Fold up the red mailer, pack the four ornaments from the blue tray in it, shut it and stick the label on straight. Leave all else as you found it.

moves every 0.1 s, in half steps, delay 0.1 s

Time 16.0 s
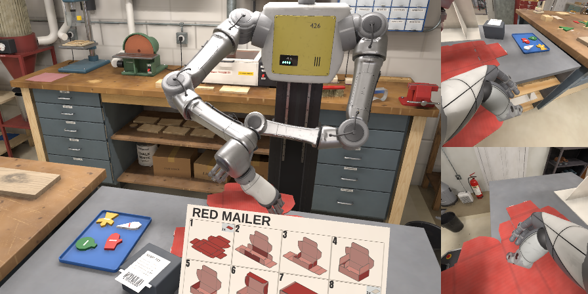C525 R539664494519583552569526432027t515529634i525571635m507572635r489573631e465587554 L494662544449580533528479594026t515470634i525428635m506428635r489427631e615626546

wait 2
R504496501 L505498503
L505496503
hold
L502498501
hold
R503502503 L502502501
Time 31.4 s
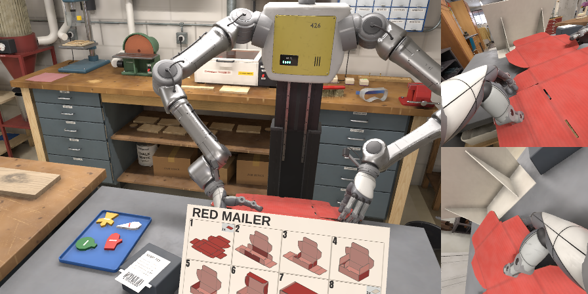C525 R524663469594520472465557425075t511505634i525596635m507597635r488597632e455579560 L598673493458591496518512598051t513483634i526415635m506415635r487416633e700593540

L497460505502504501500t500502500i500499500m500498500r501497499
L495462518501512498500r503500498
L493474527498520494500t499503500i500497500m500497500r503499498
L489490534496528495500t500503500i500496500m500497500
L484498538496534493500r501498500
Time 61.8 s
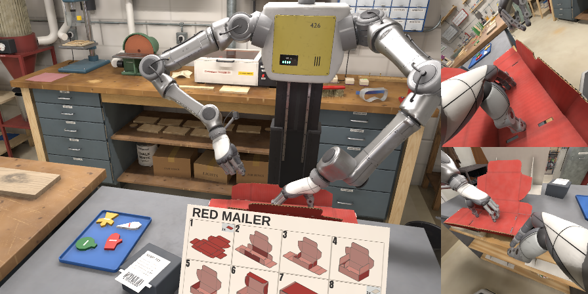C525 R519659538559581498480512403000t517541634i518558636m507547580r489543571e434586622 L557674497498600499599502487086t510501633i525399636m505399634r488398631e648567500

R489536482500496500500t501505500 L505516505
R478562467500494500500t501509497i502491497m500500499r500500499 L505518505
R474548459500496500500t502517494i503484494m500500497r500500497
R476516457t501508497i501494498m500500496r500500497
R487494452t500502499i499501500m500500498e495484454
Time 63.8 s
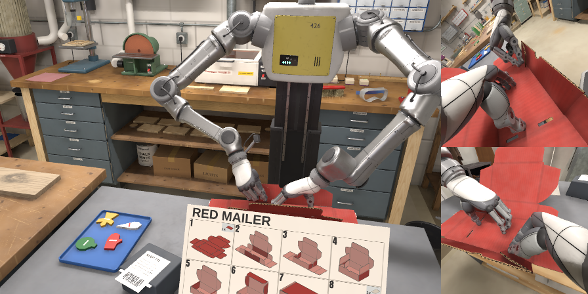C525 R537671514559581500482512402000t518545635i518556636m507548572r489545564e447601595 L558674497498600499599502486086t510500633i525399635m505398634r488398631e648567500

R468454482t502521492i504479491m500500499r500500499
R471446485t501511496i502489496m500500499r500500499e472444483
R479432491t501514495i502487495m500499500r500500501e470436483
R487426497t502519493i503482493m500500501r500500501
R496450501t502520492i504480492m501500500r500500499
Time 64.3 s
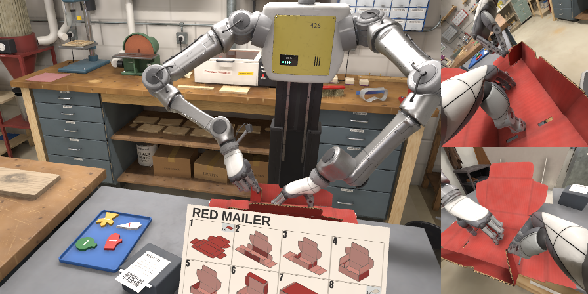C525 R529658510559581500483512402000t518545635i518556636m507548572r489545564e440588592 L558674497498600499599502486086t510500633i525399635m505398634r488398631e648567500

Rt502517493i502482493r500500499
Rt500501500i498500500m500500501r500500501
Rm499500504r500499504
Rt501510497i500492497m499499505r500499505
Rt502517494i502484494m500500502r500500501
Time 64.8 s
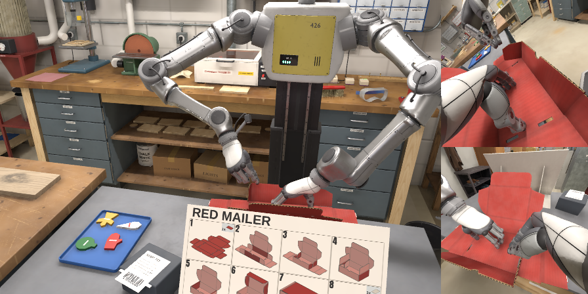C525 R529652510559581500483512402000t517543635i518557636m507547574r489544566e438584591 L558674497498600499599502486086t510500633i525399635m505398634r488398631e648567500

Rt502518493i503483493m500500498r500500498
Rt502519493i503482493r500501497
Rt502518492i502481492m500500497
Rt502518493i498482492r500501498
R500500500t501511496i496490496r500500499
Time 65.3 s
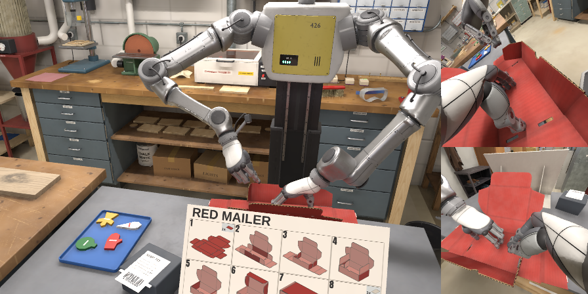C525 R529652510559581500483512402000t518546635i523555636m507547574r489545565e438584591 L558674497498600499599502486086t510500633i525399635m505398634r488398631e648567500

R475498486t503523491i502478490
R439496469t503523490m500500499r500500499
R418494461t502521491i504479491
R414496460t502520492i504480492
R421506454502500501500t502522491i504478490m500501499
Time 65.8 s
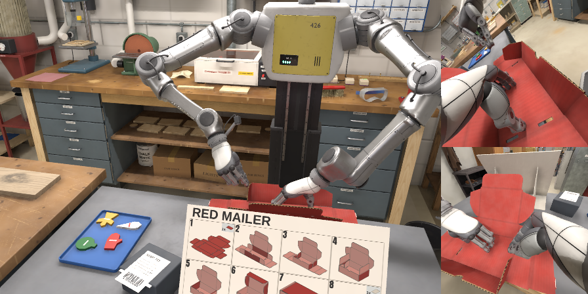C525 R520651506559581500483512402000t518545635i518556636m507547572r489545564e435577592 L558674497498600499599502486086t510500633i525398635m505398634r488398631e648567500

R431520447505500505500t502519492i503481492e503454451
R439532438508500508500t502515495i503486495m500500501
R444540435509498510500t503522491i503478490m500499500
R453548443507498509500t502521491i501479490
R460556455505500509500t501515495i500486495
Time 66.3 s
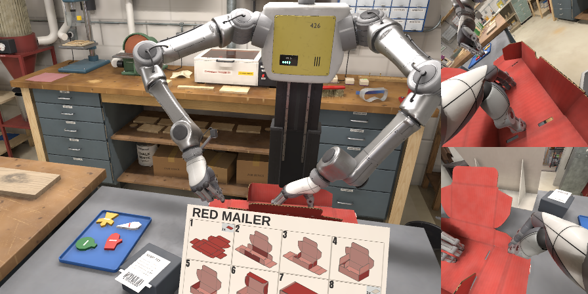C525 R498658490556583505483517403000t518545635i520555636m507548572r489545563e437566579 L558674497498600499599502486086t510501633i525399635m505398634r488398631e648567500

R477560475t503523490i504478490
R492560492t503525489i505476489m500501500
R501552502501502502500t502522491i504478491
R504538505t503523490i505477489m500501499r500500499
R505520511t502516494i503485494
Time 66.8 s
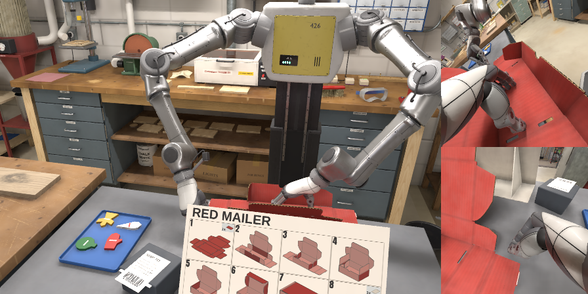C525 R492673483553584508483519403000t518546635i518556636m507548571r489545563e443572570 L558674497498600499599502486086t510501633i525399635m505398634r488398631e648567500

R503508520t501512496i502489496m500499502r500499502
R506506528500502500500t503526489i504475489m500499502r500500502 L505520503501506502500
R503506526502506499500t503526489m501500500r500501500 L504520501501510502500
R501506525502510499500t501514495i501487495m500500499r500501499 L504520499502512501500
R498504523502510501500t500501500i499500500m500500502r500499502 L503520497502512501500
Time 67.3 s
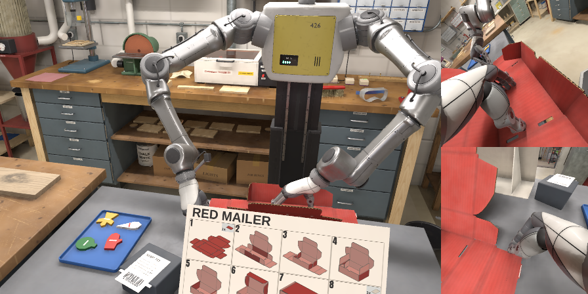C525 R492676487553585506481519404000t518545635i519555636m507547572r489545564e442576576 L558674497498600499599502485086t510500633i525398635m505398634r488398631e647567500

R499494513500506500500t501509497i501492497m500499505r500498504 L503520497501510502500
R505482495t502521492i504480492m500500502r500499502
R510478468497498497500t502522491i504478490m500500499r500501499
R512482447492494494500t502521491i504479491m500500497r500501498
R513488434490492493500t502518493i503482493m500500498r500501498
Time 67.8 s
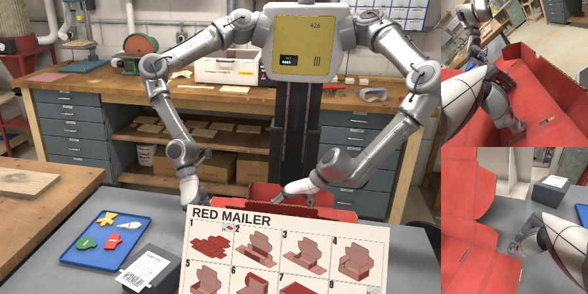C525 R492673487554584503477518404000t518545635i518555636m507547574r489544566e441577579 L557674497498600500598502479086t510501633i525399635m506399634r488398631e647568500

R512490432492494492500t502524490i504476489m500501498r500500498
R509494452494496493500t502520492i502479491
R505496480t502516494i501483493
R501498498498500501500t502519493i502481492
Rt502519493
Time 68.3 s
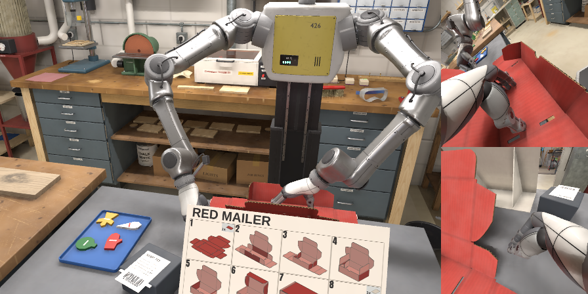C525 R495670473559581500483513402000t518545635i520555636m507548571r489545563e447575567 L557674497498600500598502479086t510501633i525399635m506399634r488398631e647567500

Rt502518493i502482493
Rt502517494i503484494m500500501r500500501 L504520499
Rt502515495i503486495
Rt501507498i501494498m500499502r500500502
Rt500504499i499497499m500499503r500499503
Rt500502500i498500500m500499505r500499504
Rt501505498i500496499m500500505r500499504
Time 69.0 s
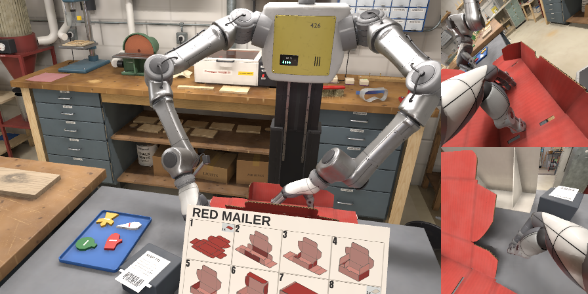C525 R495670474559581500483512402000t517544635i518555636m507547574r489544566e447576568 L557674497498600500598502479086t510501633i525399635m506399634r488398631e647567500

Rt501513495i502488496m500500501r500500501
Rt501513495i502487495r500500499
Rt502522491i504479491m500500497r500501497
Rt503524490i505476490m500500497r500500497
Rt503528488i505473487m500500497r500500497
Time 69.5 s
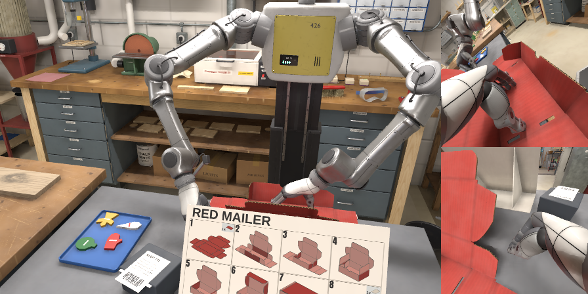C525 R495670474559581500483512402000t518545635i518555636m507547576r489544567e447576568 L557674497498600500598502479086t510501633i525399635m506399634r488398631e647567500

Rt502517494i503484494m500500497r500501497
Rt500502499i500501500m500501500r500500501
Rm500500504r500500504
Rm500500505r500499505
Rm500500504r500499504
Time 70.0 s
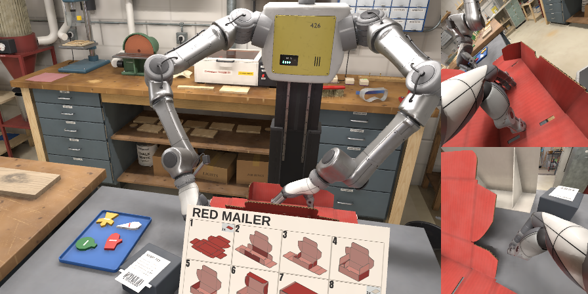C525 R495670474559581500483512402000t517542635i518555635m507547576r489544567e447576568 L557674497498600500598502479086t510501633i525399635m506399634r488398631e647567500

Rt501504499m500500503
Rr500500502
hold
Rm500500501
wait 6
R536510502500504500500
R565516509500508500500
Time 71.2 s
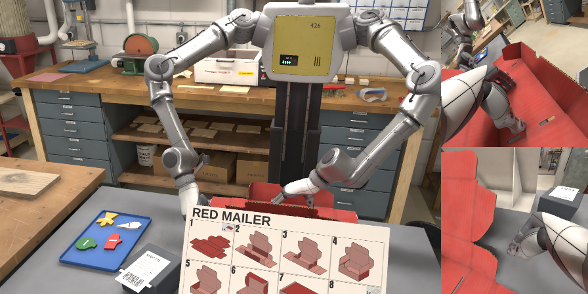C525 R496670473559581499482512402000t517542635i518555635m507547580r489544571e447576568 L557674497498600500598502479086t510501633i525399635m506399634r488398631e647567500

R552504521500508500500
R528486532e488518532
R520472540
R523468544
R535472542
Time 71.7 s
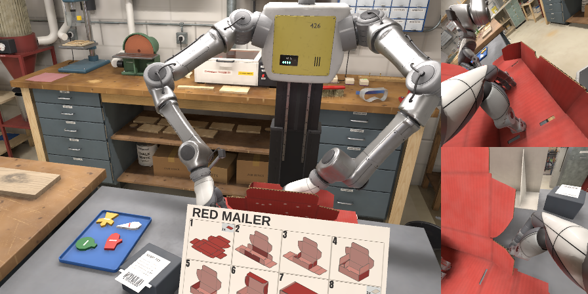C525 R506668481559581497478512403000t517542635i518555635m507547580r489544571e445585577 L557674497498600500598502479086t510501633i525399635m506399634r488398631e647567500

R544480540
R551488534
R556494528
R558502521
R558510513
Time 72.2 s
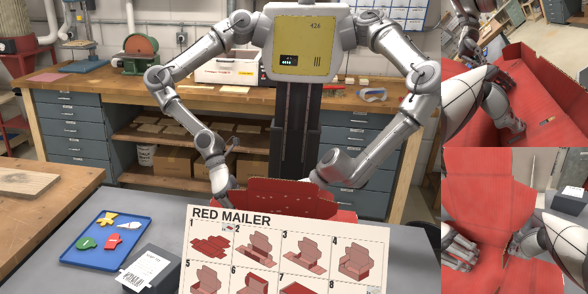C525 R519664491559581497478512403000t517542635i518555635m507547580r489544571e444589584 L557674497498600500598502479086t510501633i525399635m506399634r488398631e647567500

R555520497
R550530484e538532473
R539534470
R530532465
R516520477
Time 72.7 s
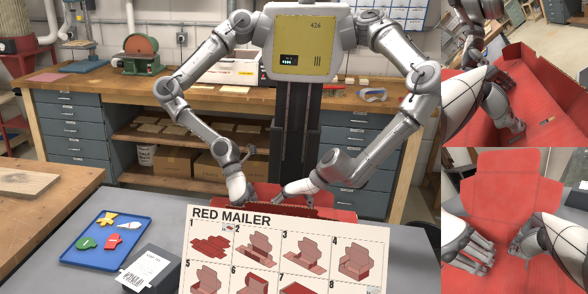C525 R532670487559581497478513403000t517542635i518555635m507547580r489544571e452598580 L557674497498600500598502479086t510501633i525399635m506399634r488398631e646567500

R504502493
R486474510
R472450520
R469436523
R474430520
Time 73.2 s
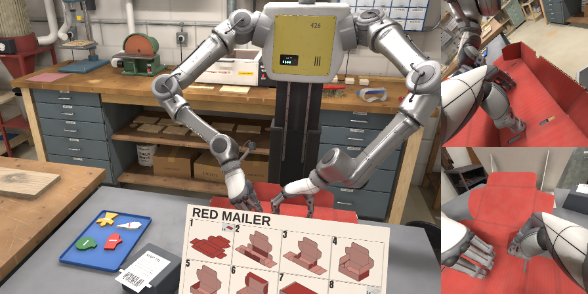C525 R529665488559581497478512403000t517542635i518555635m507547580r489544571e451596580 L557674497498600500598502479086t510501633i525399635m506399634r488398631e646567500

R480432512503494503500e462428490
R482444509505488509500e468418476
R480464516506480515500t501503499i500502500
R477482523509472518500t501504499i500501500
R475490523509470518500t500500499i499507501
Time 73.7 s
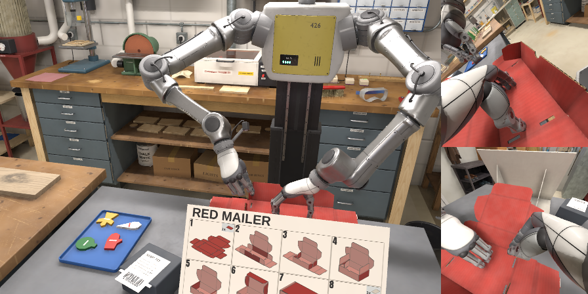C525 R523651493552585505487514402000t517542635i518555635m507547580r489544571e441578578 L557674497498600500598502479086t510501633i525399635m506399634r488398631e646567500

R475492523509470518500t501504499i500501500
R473494524510470520500t500500499i499507501
R476494525510470520500t501503500i500501500
R478494525510470520500t500499499i499508501
R480496526508470521500t500502500i499501500
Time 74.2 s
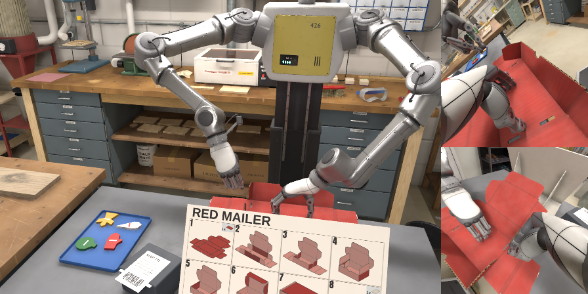C525 R516650500534591522509520402000t517542635i518556636m507547580r489544571e439558571 L557674497498600500598502479086t510501633i525399635m506399634r488398631e646567500

R482498524500468515500t500499499i499506500e505448482
R483500519494468508500t500501500i499502500
R482502517491466505500t500498500i499507500
R484504517490466503500t500502500i499503500
R485504514490466503500t500499500i500504500
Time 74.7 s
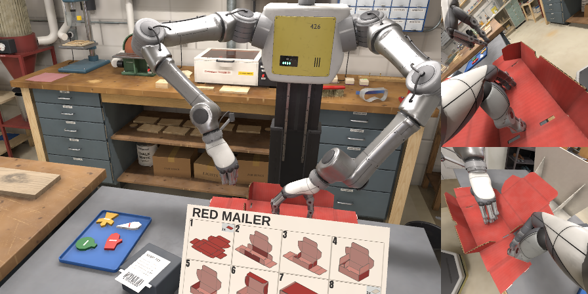C525 R509650507515595527538519410000t517540635i518558636m507547580r489544571e439547569 L557674497498600500598502479086t510501633i525399635m506399634r488398631e647567500

R485504514490466503500i500501500
R483504515490468503500t499496500i499504500
R482504517490468503500t500499500i500501500
R484506517490466503500t500497500i500504500
R486506516490466503500t500499500i500501500
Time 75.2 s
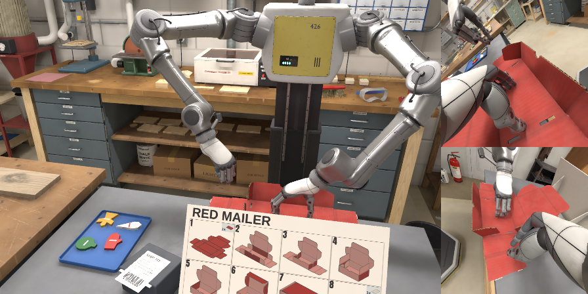C525 R504651511506598521562513423000t517539635i517562636m507547580r489544571e440540568 L557674497498600500598502479086t510501633i525399635m506399634r488398631e647567500

R485506519490466503500t499496500i499504500
R485504519490468503500t500499500i500501500
R484506517491470496500t499497500i499504500
R485510514489474491500t500500499i500501500
R485516514487482483500t499496500i499504500
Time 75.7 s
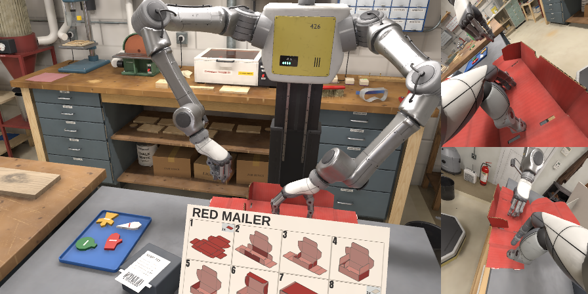C525 R500653516500599511583506445004t516536635i517565636m507547580r489544571e444530563 L557674497498600500598502479086t510501633i525399635m506399634r488398631e647567500

R485522519487486475500t500499500i500501500e483536515
R485522521486488471500t499496500i499504500e476548525
R484522523486488471500t500499500i500501500e478552527
R485522521486488471500t500496500i500504500e478562527
R486522516485488469500t500499500i500501500e483570528
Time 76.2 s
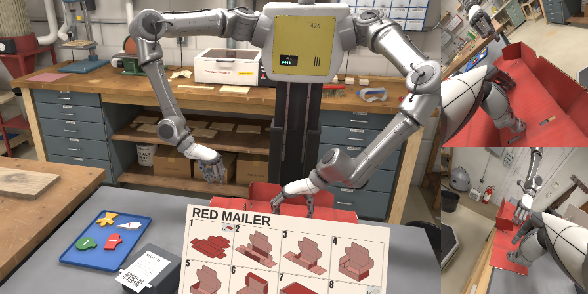C525 R496658521524597497589477460010t515532634i516569636m507547580r489544571e440538568 L557674497498600500598502479086t510501633i525399635m506399634r488398631e647568500

R484522517485488469500t500496500i500504500e488572524
R485526521485488469500t500499500i500501500e492576525
R483524521485490469500t500496500i500504500e496580524
R483522519488490472500i500504500e500576523
R491514511493494483500
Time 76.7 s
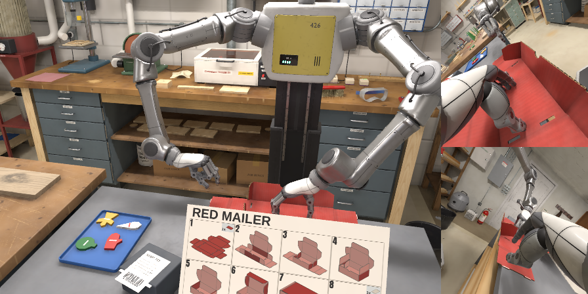C525 R492663526551585489581448475016t515528634i517573636m507547580r489544571e437556575 L557674497498600500598502479086t510501633i525399635m506399634r488398631e647567500

hold
Rt500499500
R502500499500500500500
hold
hold
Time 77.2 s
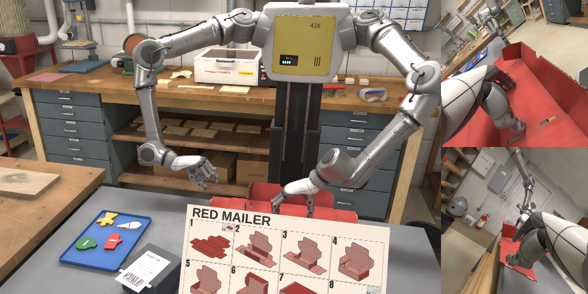C525 R492664527556582488579443478020t514526634i517576636m507547580r489544571e437563577 L557674497498600500598502479086t510501633i525399635m506399634r488398631e646567500

hold
hold
R503498497
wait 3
R506530500e506536507
R509560502e516566504
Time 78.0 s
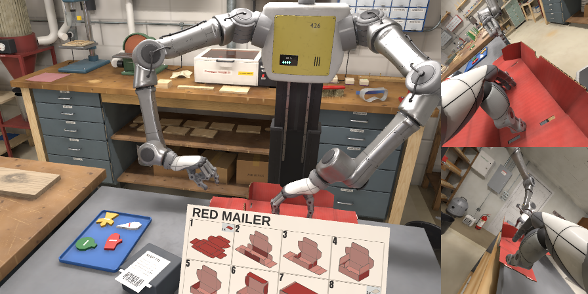C525 R492664527556582488579443478020t514526634i517576636m507547580r489544571e437563577 L557674497498600500598502479086t510501633i525399635m506399634r488398631e647567500

R509566504
R509552502
R507530502
R506508500
R517502495
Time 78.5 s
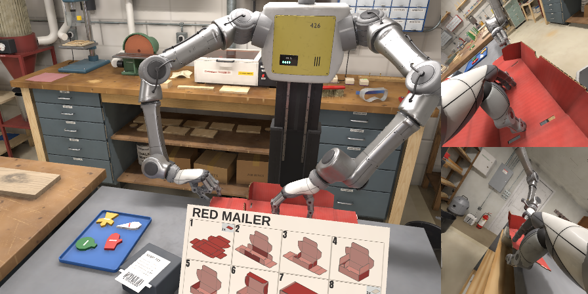C525 R494678527556582488579443478020t514526634i517576636m507547580r489544571e441576577 L557674497498600500598502479086t510501633i525399635m506399634r488398631e647567500

R533502491
R539498491
R533488491
R516462489
R504438486
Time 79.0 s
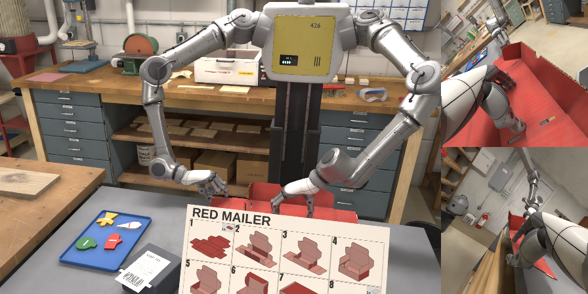C525 R501677526556582488579443478020t514525634i517576636m507547580r489544571e442576576 L557674497498600500598502479086t510501633i525399635m506399634r488398631e646567500

R505430482e484444496
R512432478e490448493
R524436475e493456491
R532440472t500501500e497460490
R538444473e501466487
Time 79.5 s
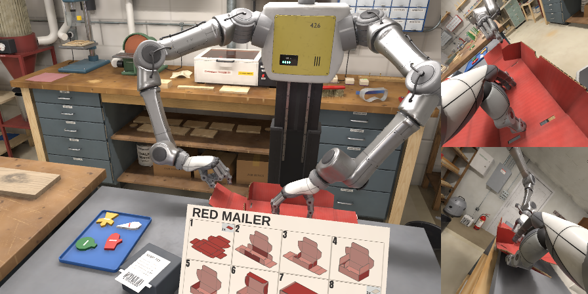C525 R504660521555582488579443478021t514524634i517576636m507547580r489544571e438562576 L557674497498600500598502479086t510501633i525399635m506400634r488398631e647567500

R542450474t500502500e503472487
R553456473t501503500e507480481
R560462471e512486476
R562472470
R567482471t500502499
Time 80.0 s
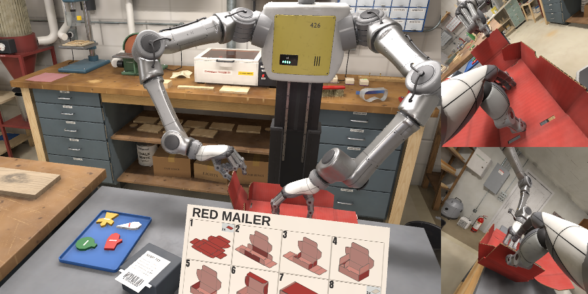C525 R516647513556582488579443478020t514525635i517576636m507547580r489544571e439555571 L557674497498600500598502479086t510501633i525399635m506400634r488398631e647567500

R571492470t500502499
R567498471
R541500482
R509498495
R462496504
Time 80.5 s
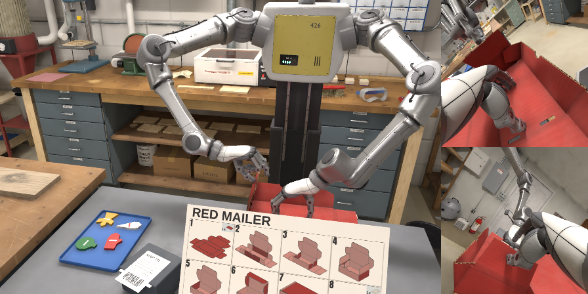C525 R532645506556582488579443478019t515526634i517576636m507547580r489544571e444558564 L557674497498600500598502479086t510501633i525399635m506399634r488398631e646567500

R426496510e483476519
R412506512e485482519
R414518514e488494518
R417526517t500500501e492504515
R426524519501500502500t500498501i500502500
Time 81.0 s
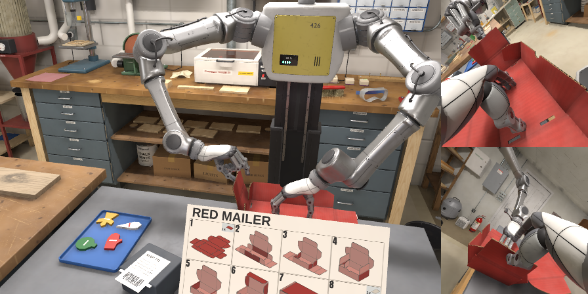C525 R514646509556582487579443478019t515526634i517576636m507547580r489544571e440555569 L557674497498600500598502478086t510501633i525398635m506399634r488398631e647567500

R463502515503500512500
R496482509506500523500t500499500i500501500
R519468501508500529500t500497500i500502500
R522466498508500529500
R514478498505498519500
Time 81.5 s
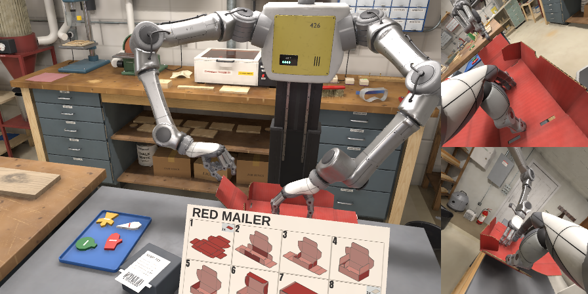C525 R505645512544589490586455476022t514524635i517578636m507547580r489544571e438547572 L557674497498600500598502478086t510501633i525399635m506400634r488398631e647567500

hold
R502500499500500500500
hold
hold
R543502482504500515500
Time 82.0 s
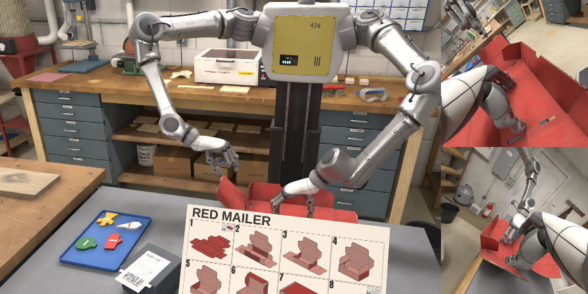C525 R507643512536593492589463475025t514522635i517579636m507547580r489544571e438542571 L557674497498600500598502478086t510501633i525399635m506399634r488398631e646567500

R581508463506500529500
R598508456508500535500t499496500i499504500 L506512500
R589506463508500535500t499493500i499507500 L507506502
R552502479505500524500t499492500i500508500 L505500503
R517498495 L502494501
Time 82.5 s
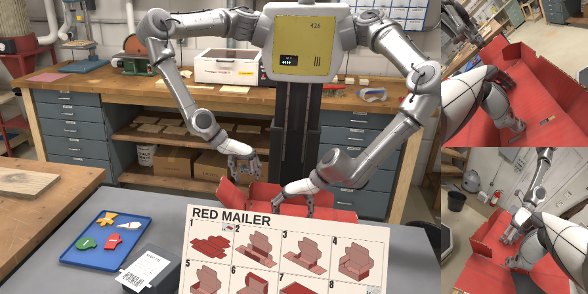C525 R524646504513599498596487474030t513519635i516583636m507547580r489544571e451536554 L557674497498600500598502478085t510500633i525399635m506399635r488398631e647567500

L501488502
L499486504t500501500
L501490504m500499500
R502498501 L502500501
hold
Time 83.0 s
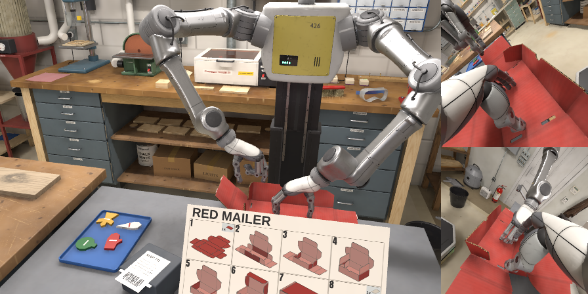C525 R525646503510600499596490473038t512514635i517588636m507547580r489544571e453534552 L558672497498600500598502478085t510499633i525399635m506399635r488398631e648565500

hold
hold
hold
R501498504 L503496503
R500496506 L505494503
